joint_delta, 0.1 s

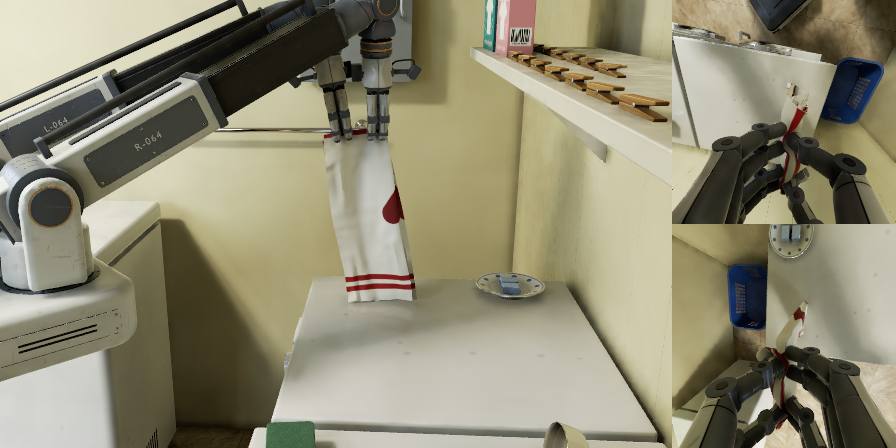R joints 10 115 241 7 -109 121, 670 -245 346, 11 10 -99, -60 -78 -15, 0, tips 0 -7 143, 12 8 145, -12 8 145. L joints -31 113 272 7 -103 -95, 618 -205 343, 8 -19 -98, 62 78 -10, 0, tips 0 10 143, 12 -5 145, -12 -5 145. Torso joints 653. Camera -296 -1256 575, 62 73 -28, 76 -65 -1

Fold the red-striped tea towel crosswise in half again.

R493518503495504505500t500503499i500497499m500499500 L503517500493503494501t500498499i500502499m500502499
